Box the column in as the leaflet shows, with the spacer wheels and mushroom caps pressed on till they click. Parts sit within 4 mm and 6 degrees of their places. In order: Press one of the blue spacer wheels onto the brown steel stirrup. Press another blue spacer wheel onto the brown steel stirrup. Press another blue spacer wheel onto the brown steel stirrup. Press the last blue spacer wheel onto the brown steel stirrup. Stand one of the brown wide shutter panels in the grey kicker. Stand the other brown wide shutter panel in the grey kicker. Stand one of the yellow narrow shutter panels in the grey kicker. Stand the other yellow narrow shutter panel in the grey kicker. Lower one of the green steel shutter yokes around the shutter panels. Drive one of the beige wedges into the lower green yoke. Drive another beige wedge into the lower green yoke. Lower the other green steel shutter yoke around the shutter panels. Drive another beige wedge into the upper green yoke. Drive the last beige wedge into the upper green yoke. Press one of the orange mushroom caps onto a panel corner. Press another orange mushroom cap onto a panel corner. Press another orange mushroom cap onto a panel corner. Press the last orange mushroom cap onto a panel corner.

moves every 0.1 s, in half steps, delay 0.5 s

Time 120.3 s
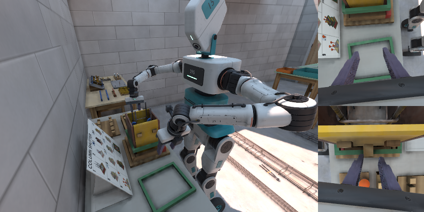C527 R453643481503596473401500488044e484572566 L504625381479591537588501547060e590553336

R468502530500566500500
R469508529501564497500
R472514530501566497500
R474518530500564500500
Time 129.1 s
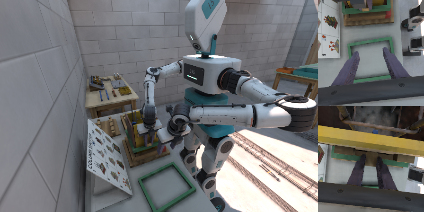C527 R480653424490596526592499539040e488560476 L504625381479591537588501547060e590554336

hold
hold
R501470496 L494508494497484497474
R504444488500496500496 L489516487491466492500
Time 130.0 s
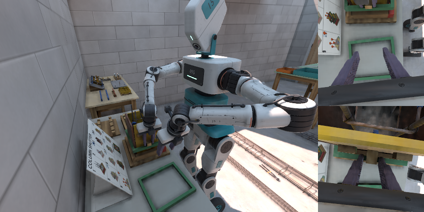C527 R480647422489596525592500540038e488557476 L503627379478592532581500558048e589554336

R530508477505430503500e499522498 L486522483493432479500
R530508477503432503500e496520501 L486524483497432478500
R530506475503432503500 L489526485499432479500e440498517
R529506474502432506500 L489524485501432479500e447500517
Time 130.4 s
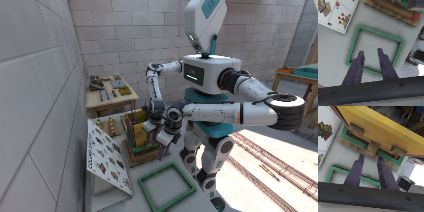C527 R486644418477595521565499576034e491553473 L499632375479597510544500590034e580552337

R531506471502432506500e495514504 L485520486506432479500e447504519
R533508472502432506500e492524509 L486522490508432480500
R533506472499432504500e494500506 L487520492508432480500
R533506472499432504500 L487520494513432483500
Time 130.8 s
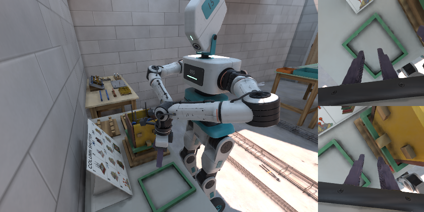C527 R493646413467594509517497598034e491556473 L496638371493600500493500600034e567552340

R534508474499432504500 L485520492516432484500
R536508474497430505500 L482522491517432488500
R537506473497430505500e489490512 L480524492518434490500
R537506473497432505500e492490509 L481524494518434492500
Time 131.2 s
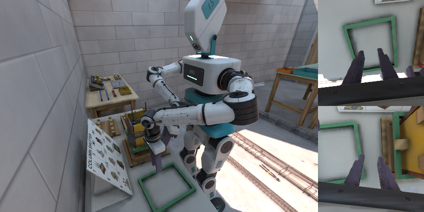C527 R500647406463592490465496594034e491557474 L493642369509599506443500582034e557554345

R537506473495432504500e492492509 L478522497520432496500
R541508476494432502500e488496514 L475524495521432499500
R541508476494432502500e488502514 L475522494521432501500
R539510477496430501500e483518520 L477524493522432503500
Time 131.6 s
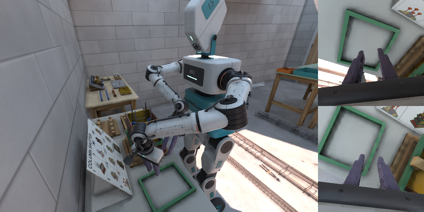C527 R508649401470591471422494562034e489556475 L489647367512596525409500542034e553560347

R537510479496430501500e485520520 L477528493521436506500
R537516484494430500500e496510506 L479550492515450506500
R535524486494434500500e500512500 L480570492510466505500
R534544482496452499500e506558498 L488574496506482504500e496542512
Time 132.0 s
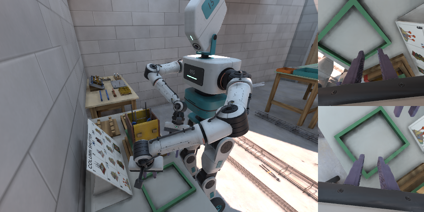C527 R516651395487589456401493515034e487555478 L484652366496591542400500491034e557566345

R532564481498472501500e513594500 L493560498
R520568489498486501500e516578499 L497532499
R504560499e512560504
R498534501e505536509 L500500500
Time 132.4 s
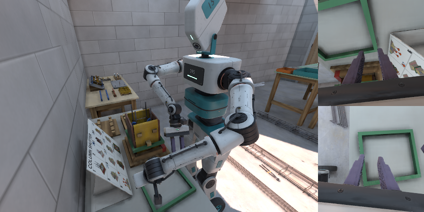C527 R524654391512587452407492463034e486558480 L479663365476584548411501454034e563574344

hold
R498500501 L500500500
hold
R500504500 L500504500
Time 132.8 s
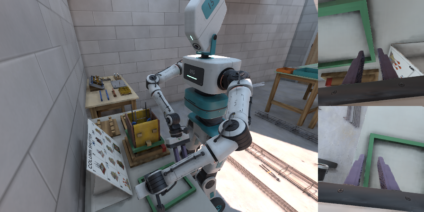C527 R528668388518586453413492451034e488575480 L479671364474584548413500451034e561578346

R501524497 L499520498
R503546497e516550505 L501538496
R501548497e518554509 L501540496
R499538498500502500466e515534501 L499532498498500501466
R501522497 L499516498
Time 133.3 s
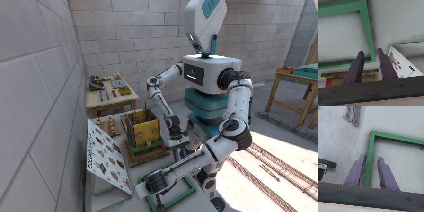C527 R528670388518586453413492451034e489577480 L479671364474584548413500452034e561578346

L499506498
hold
R500500500
hold
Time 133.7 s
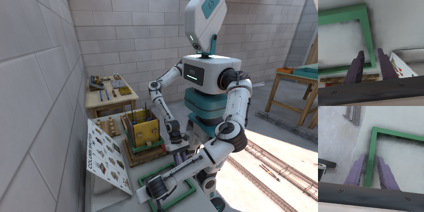C527 R528678388518586453413492451034e492586481 L479679364474584548412500452034e558583349

L497500499
L497500499500500500500
hold
hold
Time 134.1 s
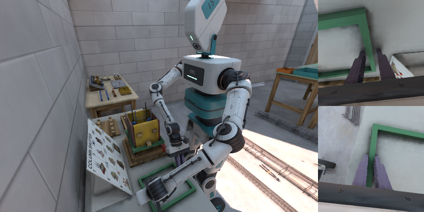C527 R528680387518586453413493452015e493587481 L479680364474584547412500452013e558584350

hold
R502492499 L497492499
R501482502 L499482498
R500472500 L499470496
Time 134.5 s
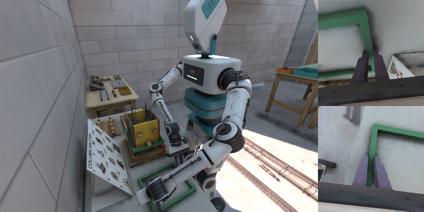C527 R528680387519586453413493452014e493587481 L479680364474584547413500451014e558584350

R500464500 L499464496
R502448499 L497448497
R504432499 L497430497500502500500
R504414501497502503500e477444501 L497416497
R505404503 L497406499500504500500
